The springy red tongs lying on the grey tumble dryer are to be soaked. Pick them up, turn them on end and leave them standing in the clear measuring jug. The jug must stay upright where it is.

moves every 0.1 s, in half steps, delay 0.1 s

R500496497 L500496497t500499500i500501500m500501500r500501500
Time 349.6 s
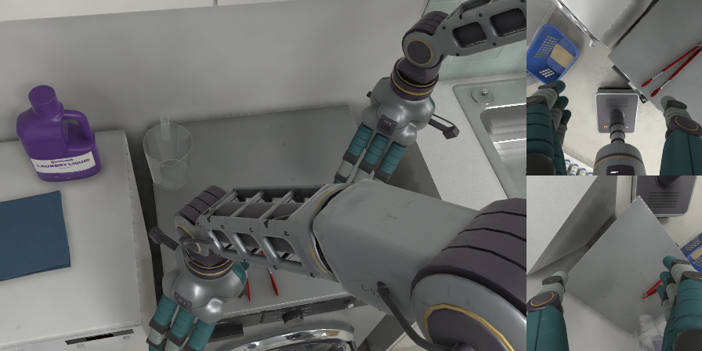C557 R588745423500600500445500417202t500381732i537616735m500616735r463616735e645578368 L497754336500600500555500584202t500620732i537383734m500383734r463383734e552587280

L501498502500502500500t500494500i500506500m500506500r500506500
L504502509500504500500t500488500i500512500m500512500r500512500
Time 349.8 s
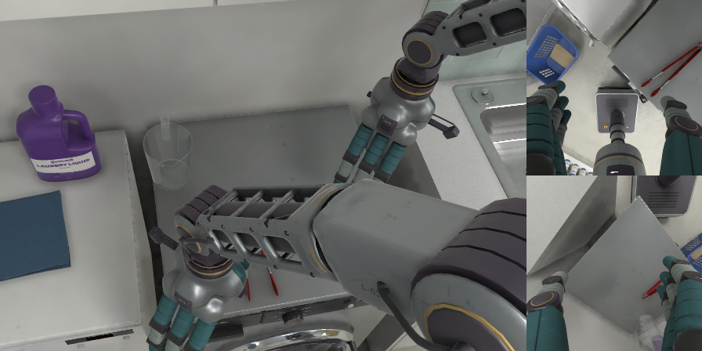C557 R588745423500600500445500417202t500381732i537616735m500616735r463616735e645578368 L497754336500600500555500583202t500619732i537384735m500384735r463384735e552587280

L508504514500504500500t500489500i500512500m500512500r500512500
L508504519500506500500t500490500i500511500m500511500r500511500
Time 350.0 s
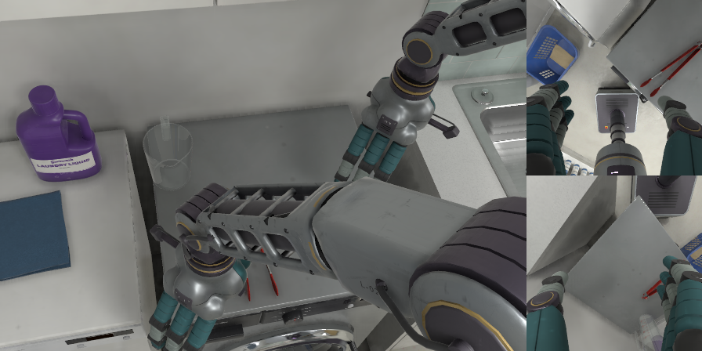C557 R588745423500600500445500417202t500381732i537616735m500616735r463616735e645578368 L497754337501600500556500583190t500611732i537393735m500393735r463393735e552587280

L508504521500508500500t500493500i500511500m500511500r500511500
R502496496 L509504523501508502500t500494500i500511500m500511500r500511500
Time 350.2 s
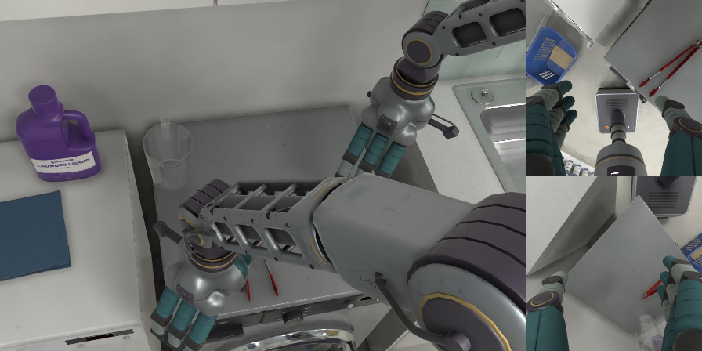C557 R588745423500600500445500417202t500381732i537616735m500616735r463616735e645578368 L498755339501600499558500581178t500606732i537399735m500399735r463399735e552588282

L509504528503508500500t500494500i500511500m500511500r500511500
L511506529503510500500t500493500i500511500m500511500r500511500
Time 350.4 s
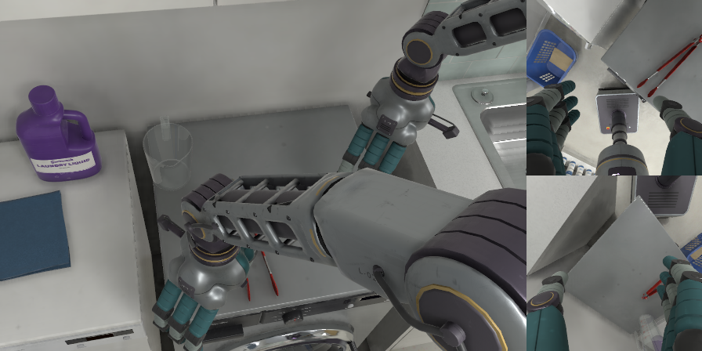C557 R588745423500600500445500417202t500381732i537616735m500616735r463616735e645578368 L499756342500600499560500580167t500602733i537406735m500406735r463406735e553589283

L509508530500510500500t500492500i500511500m500511500r500511500
L510508532500510500500t500491499i500511500m500511500r500511500
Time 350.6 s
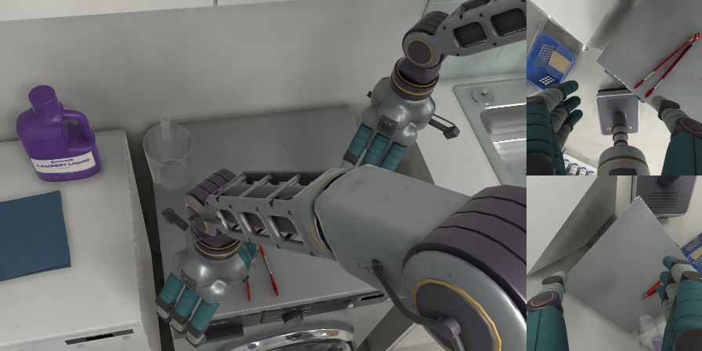C557 R588745422500600500445500417202t500381732i537616735m500616735r463616735e645578368 L500757345500600500563500577157t500598733i537413735m500413735r463413735e553591285

L512508535500510500500t500491499i500512500m500511500r500511500
L511508536503512500500t500491499i500512500m500512500r500512500
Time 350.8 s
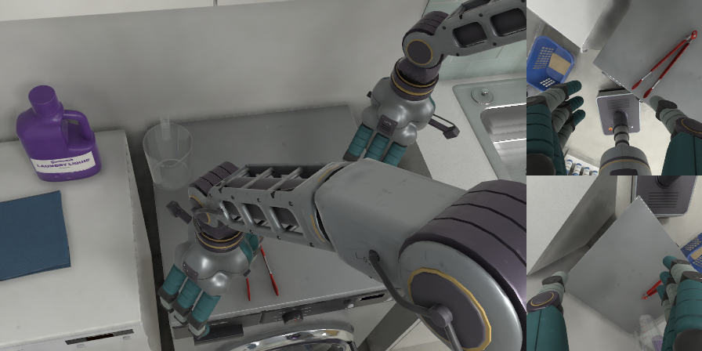C557 R588745423500600500445500417202t500381732i537616735m500616735r463616735e645578368 L501758349500600499566500575145t500593732i537420735m500420735r463420735e553592287

L511508536503512500500t500490500i500512500m500512500r500512500
L511508536503512500500t500490500i500512500m500512500r500512500
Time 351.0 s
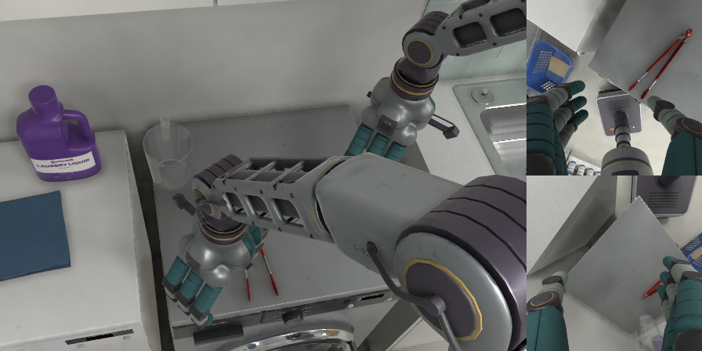C557 R588745423500600500445500417202t500381732i537616735m500616735r463616735e645578368 L502759353500600499569500572132t500588732i537427735m500427735r463427735e553594290

L515510539502512499500t500489500i500512500m500512500r500512500
L513510542503514500500t500489500i500512500m500512500r500512500
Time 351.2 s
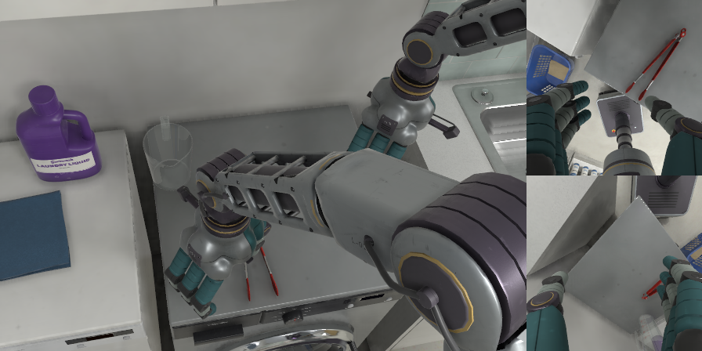C557 R588745423500600500445500417202t500381732i537616735m500616735r463616735e645578368 L503760357501600499572500569120t500582732i537434735m500434735r463434735e553596292

L510510542501514502500t500489500i500512500m500512500r500512500
L510510542501514502500t500489500i500512500m500512500r500512500
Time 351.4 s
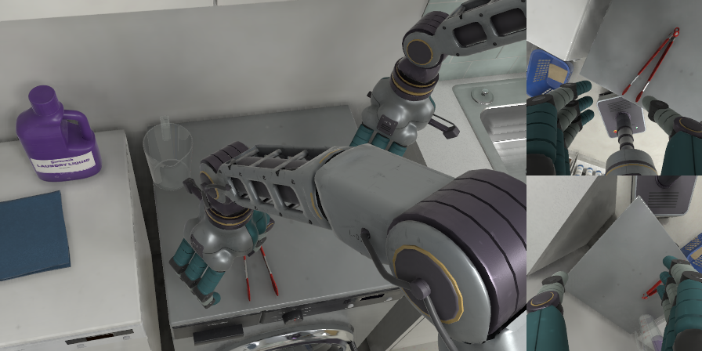C557 R588745423500600500445500417202t500381732i537616735m500616735r463616735e645578368 L504762362501600499576500566106t500576732i537441735m500441735r463441735e553599294

L513508542503514500500t500488500i500505500m500505500r500505500
L514508541503512500500t500488500i500505500m500505500r500505500
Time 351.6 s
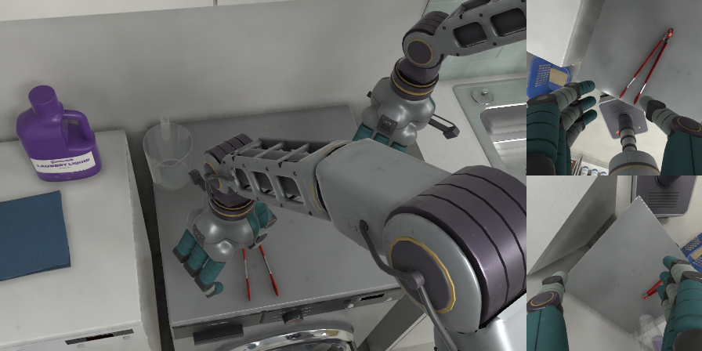C557 R588745423500600500445500417202t500381732i537616735m500616735r463616735e645578368 L505763366500600499579500562093t500570732i537448735m500448735r463448735e553601297

L513508542503512500500t500488500i500503500m500503500r500503500
L514510544502514499500t500488500
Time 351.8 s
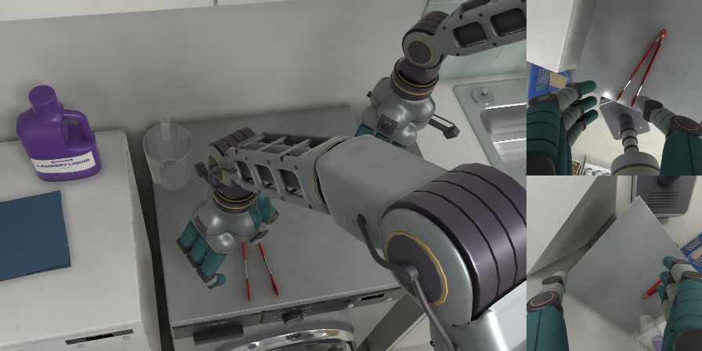C557 R588745423500600500445500417202t500381732i537616735m500616735r463616735e645578368 L506764371500600499581500558085t500563732i537450735m500449735r463449735e553604299

L514510544503514500500t500499500
L513510542503514500500t500493499i500505499m500505499r500505499
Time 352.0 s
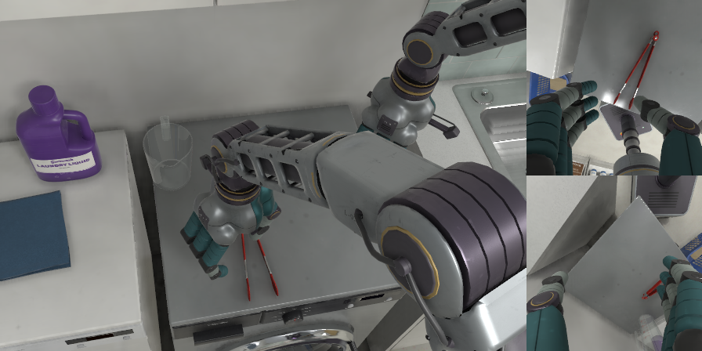C557 R588745423500600500445500417202t500381732i537616735m500616735r463616735e645578368 L508766375501600499584500554077t500556732i537452735m500451735r463451735e554606301

L513510542503514500500t500497500i500501500m500501500r500501500
L511510541503514500500t500495500
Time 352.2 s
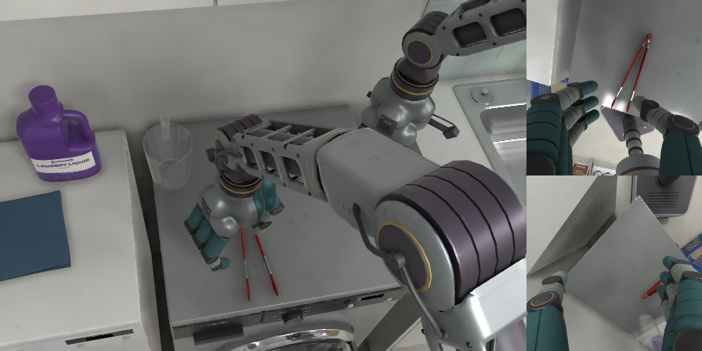C557 R588745423500600500445500417202t500381732i537616735m500616735r463616735e645578368 L509767380500600499587500550073t500555732i537454734m500453734r463453734e554609304

L513510540503514500500t500497500i500501500m500501500r500501500
L513510540503512500500i500499500m500499500r500499500
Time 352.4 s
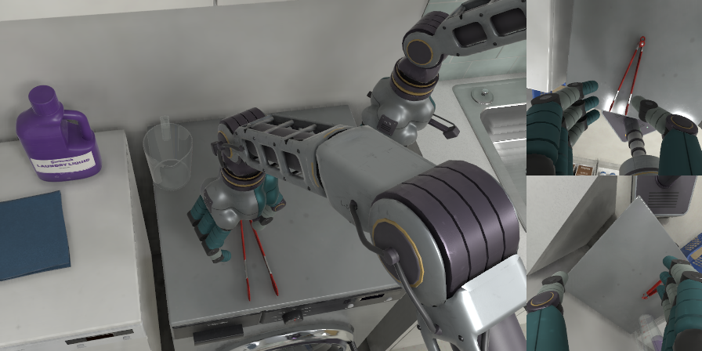C557 R588745423500600500445500417202t500381732i537616735m500616735r463616735e645578368 L510768384501600499589500545071t500553732i537453735m500453735r463453735e554613306

L511508541503512500500
L513510540501512502500t500499500
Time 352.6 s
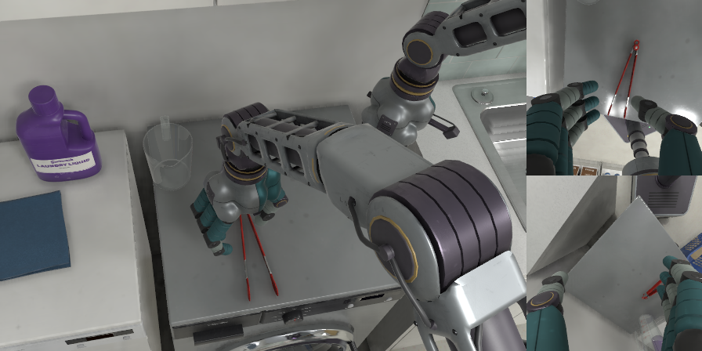C557 R588745423500600500445500417202t500381732i537616735m500616735r463616735e645578368 L511770389500600499591500541070t500552732i537454735m500453735r463453735e554615308

L512508538501512502500i500499500
L514508537503512500500
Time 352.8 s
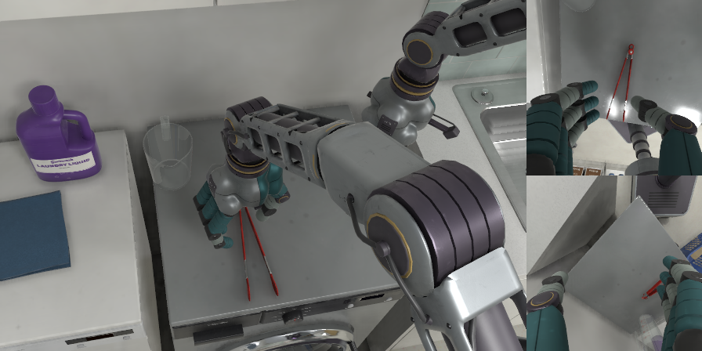C557 R588745423500600500445500417202t500381732i537616735m500616735r463616735e645578368 L512771393500600499593500537070t500551732i537453735m500453735r463453735e555619310

L508506533503510500500
L508508529503510500500
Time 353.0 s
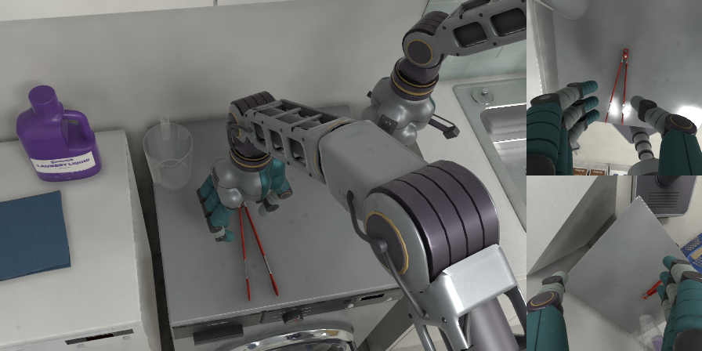C557 R588745423500600500445500417202t500381732i537616735m500616735r463616735e645578368 L514772397500600499594500534070t500551732i537453735m500453735r463453735e555622313

L508506529503510500500
L509506528502508499500
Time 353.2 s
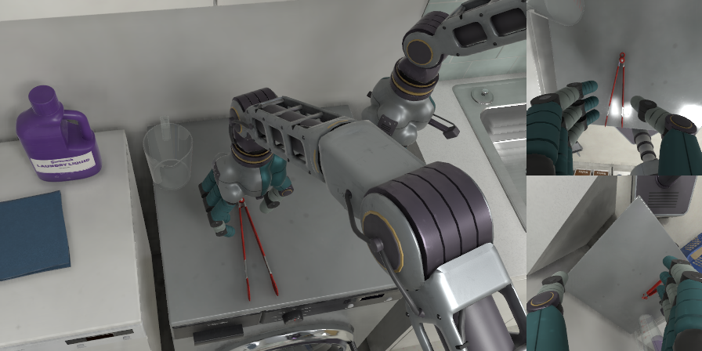C557 R588745423500600500445500417202t500381732i537616735m500616735r463616735e645578368 L514773400500600499595500530070t500551732i537453735m500453735r463453735e555625314

L509504528502508499500
L507504524503506500500
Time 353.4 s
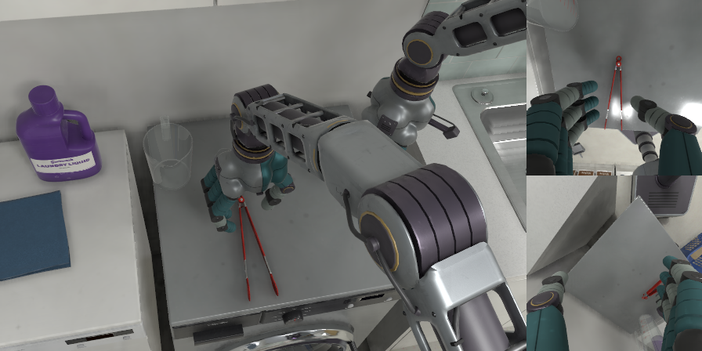C557 R588745423500600500445500417202t500381732i537616735m500616735r463616735e645578368 L515774403501600499596500528070t500551732i537453735m500453735r463453735e555628316

L507504520503506500500
L506502515503506500500
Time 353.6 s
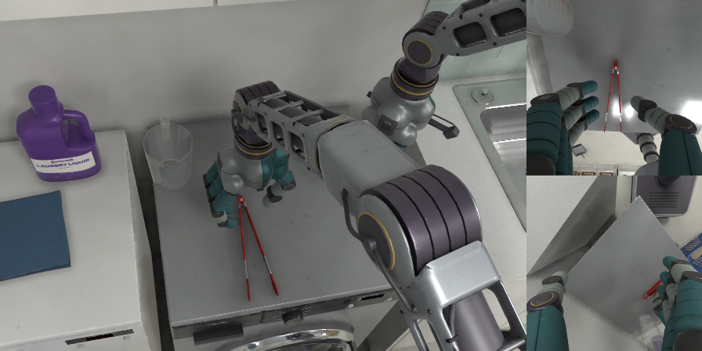C557 R588745423500600500445500417202t500381732i537616735m500616735r463616735e645578368 L516775406500600499597500525070t500551732i537453735m500453735r463453735e556631317

L504502509
L502498503
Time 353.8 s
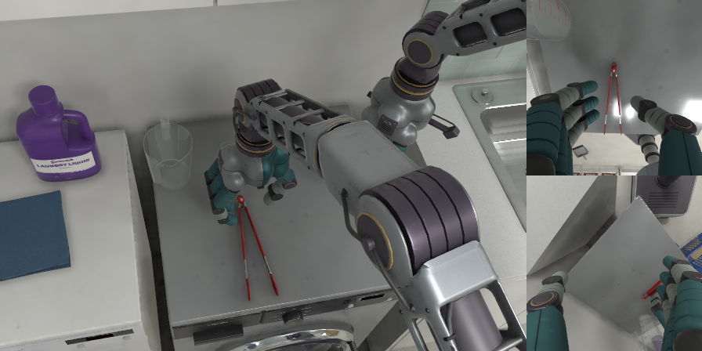C557 R588745423500600500445500417202t500381732i537616735m500616735r463616735e645578368 L516775407501600499597500523070t500551732i537453735m500453735r463453735e556632318

hold
hold
